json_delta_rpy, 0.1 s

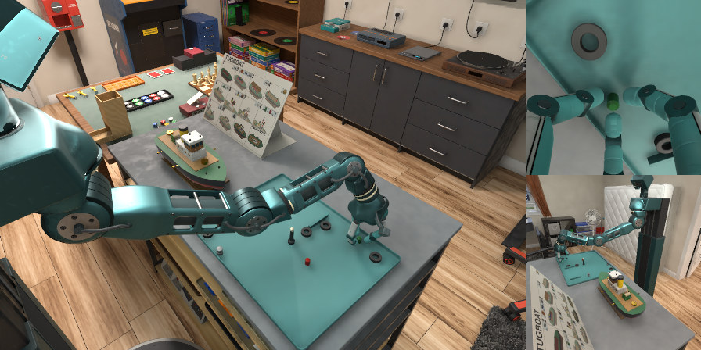R 655 -245 866, 0 0 -100, -48 88 0, 24, tips 0 -20 152, 18 10 152, -18 10 153. Base. Camera 42 -527 1586, 52 58 -63, 75 -67 0

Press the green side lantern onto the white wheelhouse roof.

{"arm": {"position": {"x": 0.9, "y": 0.2, "z": -1.2}}}
